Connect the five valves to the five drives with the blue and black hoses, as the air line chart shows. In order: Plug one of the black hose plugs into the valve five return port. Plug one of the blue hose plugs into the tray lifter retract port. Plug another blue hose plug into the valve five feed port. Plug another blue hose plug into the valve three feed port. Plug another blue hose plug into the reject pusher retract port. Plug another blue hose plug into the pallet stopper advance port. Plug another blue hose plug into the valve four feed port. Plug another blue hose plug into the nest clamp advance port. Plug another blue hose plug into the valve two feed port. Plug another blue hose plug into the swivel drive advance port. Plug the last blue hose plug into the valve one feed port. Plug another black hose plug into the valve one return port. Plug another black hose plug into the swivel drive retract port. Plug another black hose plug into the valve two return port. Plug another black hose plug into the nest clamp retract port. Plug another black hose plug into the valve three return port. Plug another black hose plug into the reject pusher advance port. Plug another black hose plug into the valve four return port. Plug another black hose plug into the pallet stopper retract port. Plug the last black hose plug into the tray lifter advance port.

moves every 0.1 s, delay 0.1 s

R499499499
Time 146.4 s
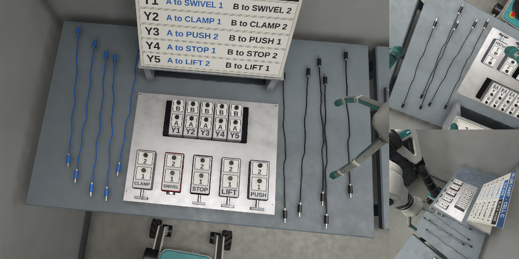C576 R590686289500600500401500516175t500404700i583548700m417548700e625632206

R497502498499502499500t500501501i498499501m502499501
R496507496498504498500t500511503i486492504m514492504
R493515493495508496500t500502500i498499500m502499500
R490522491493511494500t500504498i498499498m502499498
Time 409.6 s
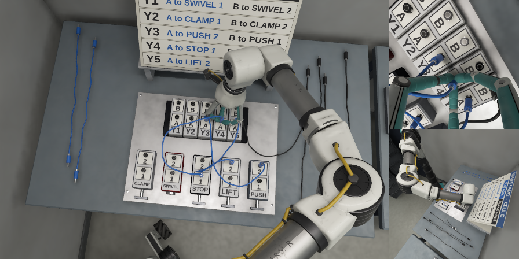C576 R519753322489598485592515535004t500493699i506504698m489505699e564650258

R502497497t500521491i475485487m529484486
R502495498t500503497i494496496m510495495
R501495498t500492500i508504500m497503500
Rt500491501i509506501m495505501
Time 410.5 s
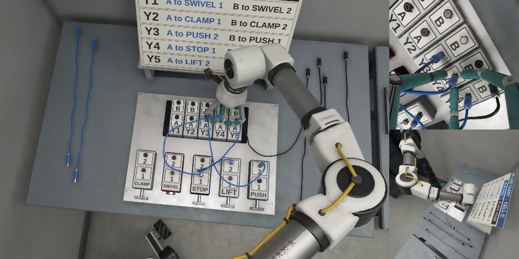C576 R519752321490598484592515535025t500481700i516510700m484509700e565650257

Rm500499500
R499493498
R499484498
R499471498
R499458498
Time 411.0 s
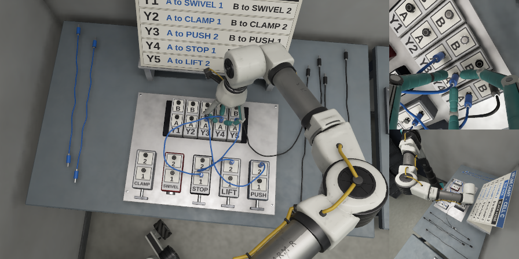C576 R519750321490598484592515535023t500482700i515509700m484509700e565650256

R499450498500501500500
R499447498500502499500
R499457498
R500473497
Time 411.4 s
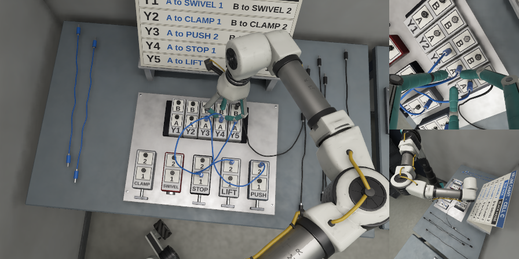C576 R519735321489598485593515534023t500482700i515509700m484509700e568649253

R500488498
hold
hold
hold
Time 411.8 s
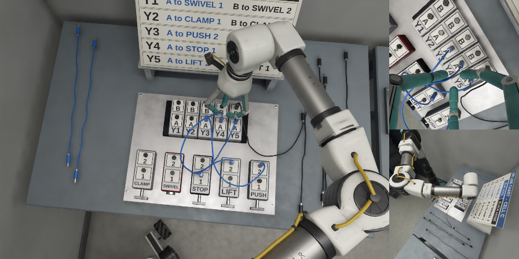C576 R519729321490598485593515533023t500482700i515509700m484509700e568649253

hold
R500489499
R501478499
R501462499
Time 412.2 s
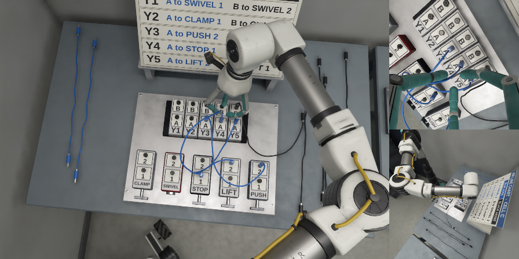C576 R519727321490598485593515533023t500482700i515509700m484509700e568649253

R500452499m500501500
R498448499500502500500
R497452498500503499500
R497466498500503499500
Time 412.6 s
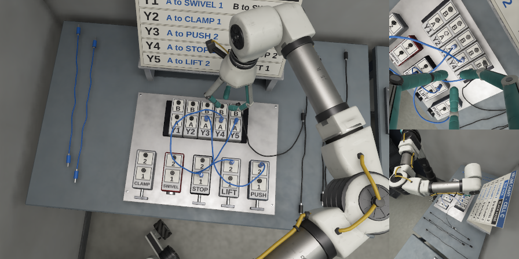C576 R519712322489598485593515532023t500482700i515509700m484509700e568648253

hold
hold
hold
hold
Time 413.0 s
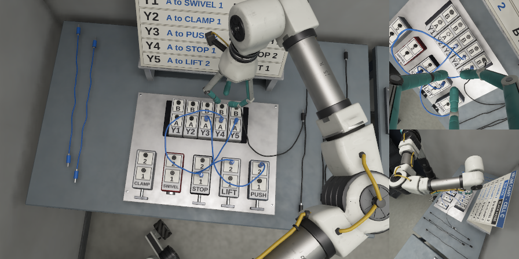C576 R518706321490598486594514530023t500482700i515509700m484509700e568647253

hold
hold
R497496496501506498500
R493493494502513496500
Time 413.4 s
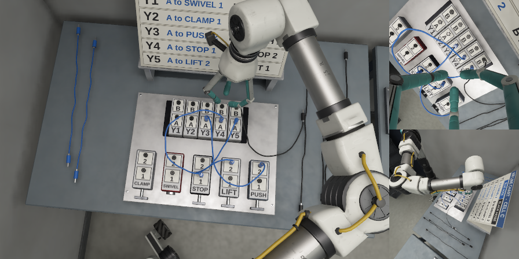C576 R518706321490598486594514530023t500482700i515509700m484509700e568647254

R490492491503519495500
R488494490504521494500
R488497490504522494500
R487498491503522493500
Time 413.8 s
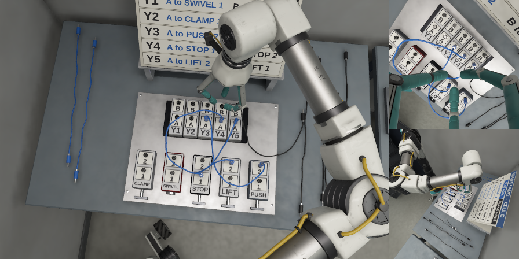C576 R516705319494599491599507510023t500482700i515509700m484509700e568647252

R487497491503522494500
R488497491503522494500t500499500i501501500
R488497491503522494500
R488497491503522493500
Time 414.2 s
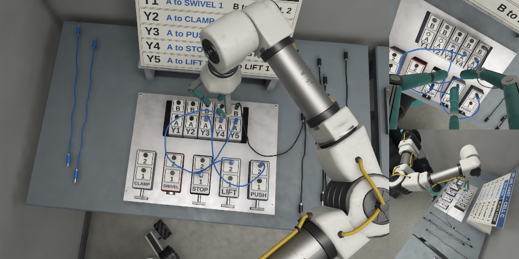C576 R512704317499600496599500484024t500481700i516509700m484509700e568647252

R487497491504522493500
R487497491504522494500
R488497491504522494500
R488498491503522494500
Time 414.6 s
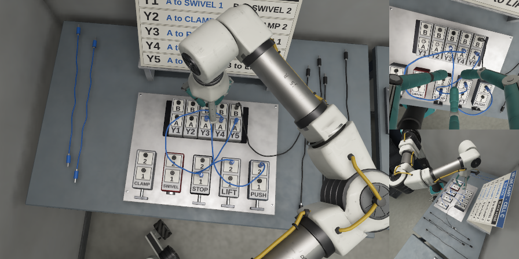C576 R508704315507600499591494459025t500481700i516510700m484509700e567646254

R487498492503522494500
R488498492503522493500
R488497492503522493500
R488497492503522494500
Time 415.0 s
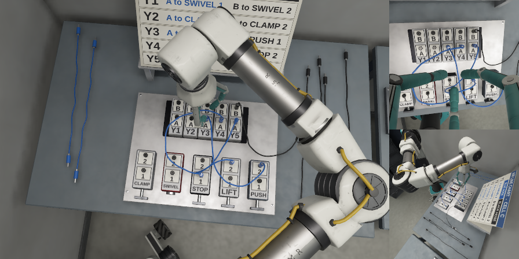C576 R505703313514599500576489436025t500481700i516510700m484509700e564645258

R488497492503522494500
R488498492503522494500m499500500
R487498492503522493500
R484500492503522493500
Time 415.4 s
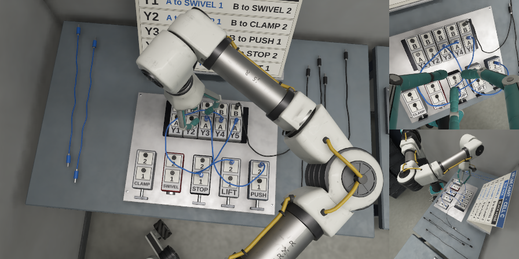C576 R501703311521598499556487418025t500481700i516510700m484509700e560644263

R478503493501522494500
R473507493499523495500
R468510493498523495500e473497524
R466512492497523495500
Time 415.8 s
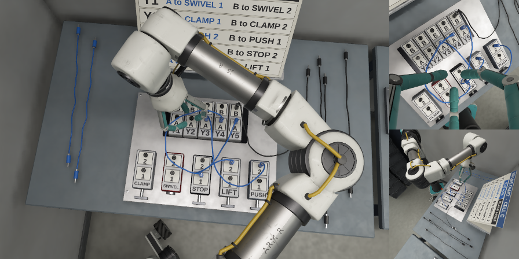C576 R494704308527596493532485406025t500481700i516510700m483509700e553644270

R465512491497522495500
R465512491497522496500
R465511492497522496500e471501519
R466511492497523496500
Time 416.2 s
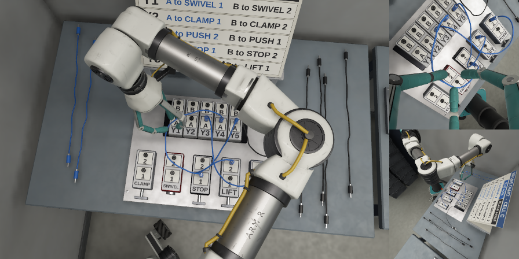C576 R482709305529594482505480402025t500481700i516510700m483509700e542644278

R465511492497523496500
R465512491497523496500
R466512492497522496500e473505514
R466512492497522496500
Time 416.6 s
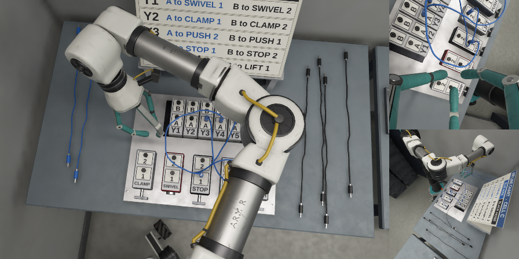C576 R470713302528591471477477405025t500481700i516510700m483509700e532645285

R466511492497522496500
R464511492497523496500
R464513492497523496500
R464514492496523496500
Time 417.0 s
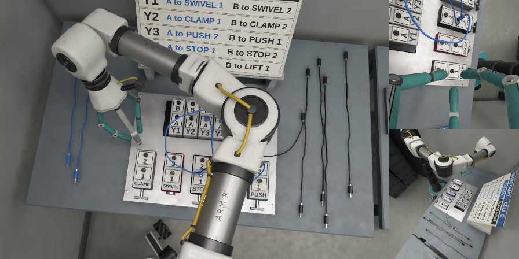C576 R458717299524589460452475416025t500481700i516510700m483509700e523647289

R463517491495522497500
R461519491494520497500
R459524492493519498500e472515507
R457528492492518499500
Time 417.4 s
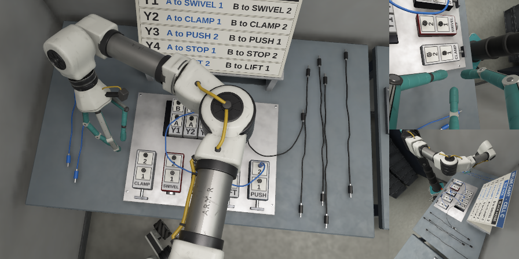C576 R445723296516585450432473432025t500481700i516510700m483509700e514651291

R456530492492518499500
R456530492492518500500
R454530493492518500500
R453531494491518500500
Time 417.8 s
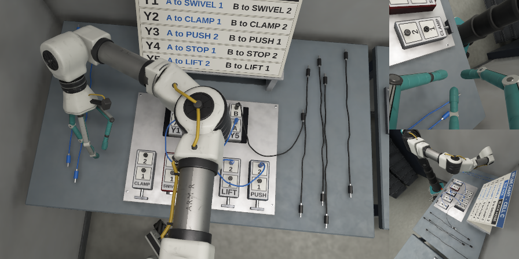C576 R429733293506579439419468451025t500481700i516510700m483509700e503658293

R453531493491518500500
R455532490492517500500
R462534486493515500500
R470537483495511500500
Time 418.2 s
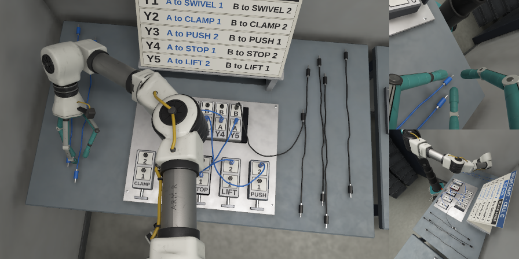C576 R413744290493572431411465472025t500481700i516510700m483509700e491667293

R481539482497507500500
R489538483
R496532486
R499525489
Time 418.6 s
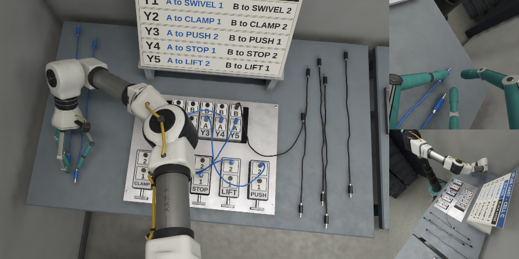C576 R406757285488569429409464481025t500481700i516510700m483509700e486676290

R500514493
hold
hold
hold
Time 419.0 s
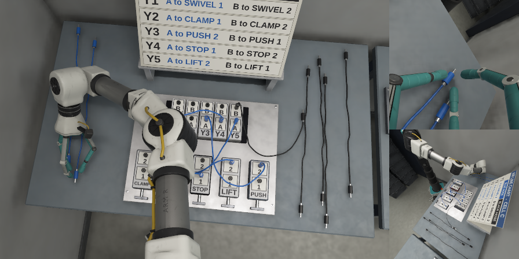C576 R405762283488569429409464481025t500481700i516510700m483509700e485679289

hold
hold
R500499499
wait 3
R500504495502500503500
R500508492504500506500t500501500m501500500
R501510491504500507500
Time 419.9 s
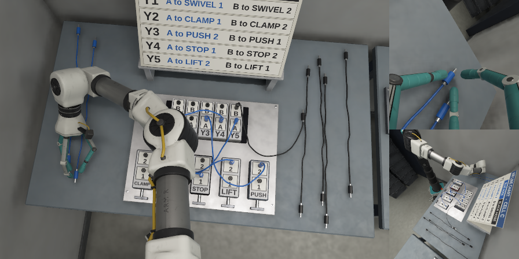C576 R405763283486570430409463480025t500481700i516510700m483509700e486679289

R501508493504500506500i499499500
R500507495t500501500m501499500
R499506498t500503500i497498500m503498500
Rt500503499i496498499m504498499
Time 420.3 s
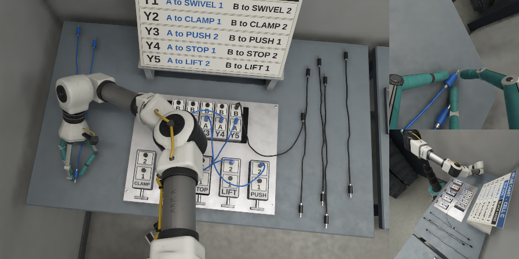C576 R405766281482572433412458479021t500484699i515509700m485509700e491680289

R499505499t500504499i492496498m507496498
Rt500498501i499500500m501500500
Rt500496503
Rt500494502i501500501m499499500
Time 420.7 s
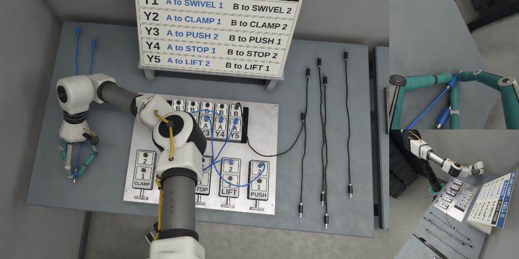C576 R405767281482572433412458478012t500489698i511507699m488509699e490681288

Rt500499500i495497498m505496498
Rt500501499i493496497m507495497
hold
hold
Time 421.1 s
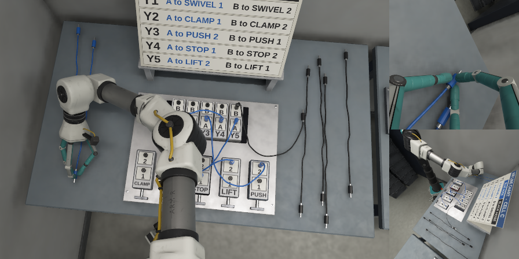C576 R405767281482572433412458478009t500490697i507505697m489508699e490681288

Ri497498500
hold
hold
R500500499
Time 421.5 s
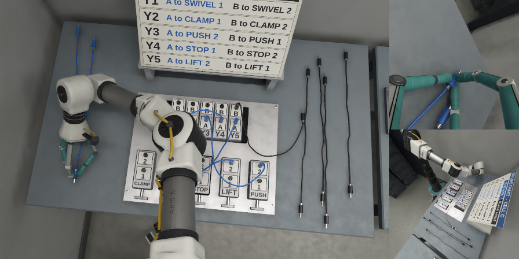C576 R405767281482572433412457479009t500490697i508505698m489508699e490681288

R500498499
R500494499
R502490499
R505485500500498499500t500501500i501500500m502497500
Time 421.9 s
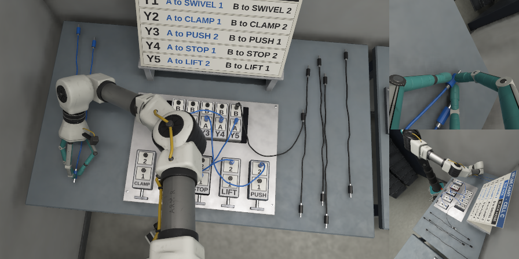C576 R405767281482572433412458479008t500488698i506503698m489507698e490681288

R509481502499495499500t500502500
R515477506499490499500
R522475510499487498500t500503500i498500500m503497499
R529477514499485498500
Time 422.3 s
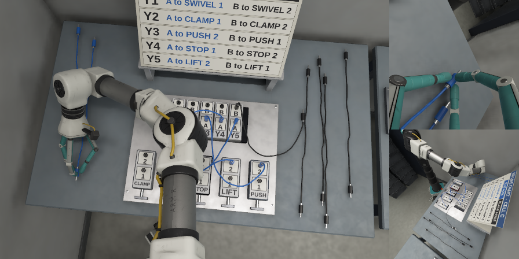C576 R409760283487571431413458473009t500488698i508504698m489507699e491678290

R533480518498483497500
R536484519498483497500t500504499i498499500m504496499
R536486520498482497500
R536487519498482497500
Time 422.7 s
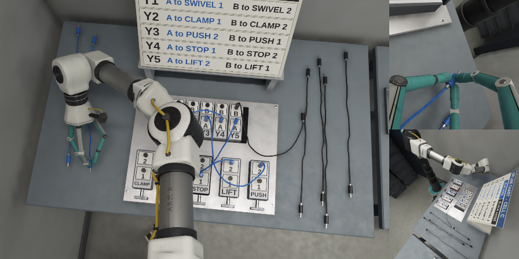C576 R421754289503570429419460458008t500489699i506504698m489507700e489674291

R537488519498482497500
R537488519499482497500t500502500i501500500m503496499
R537489518499482497500t500501500i502500500m502497499
R537494513499483497500i503501501m501498499
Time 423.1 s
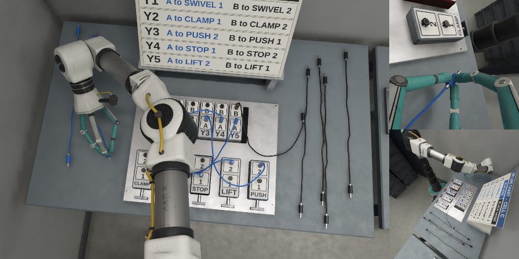C576 R435750296519568430428461442008t500489699i506504698m489507700e486671292

R537499508499484497500t500500499i502501500
R535506502499486497500i501501500
R531510497499488498500
R524510493499491498500t500505499i497498499m505497498
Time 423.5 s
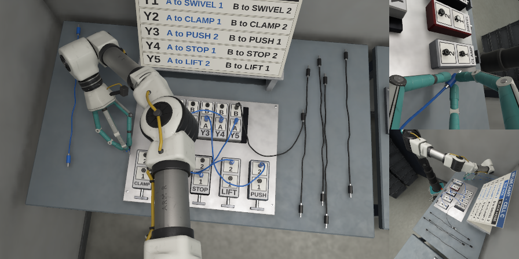C576 R448751300534566433439462431011t500488699i508504699m488507700e486669292

R518508493500494499500
R511504494500496499500
Rt500503499m504495499
Ri499500500
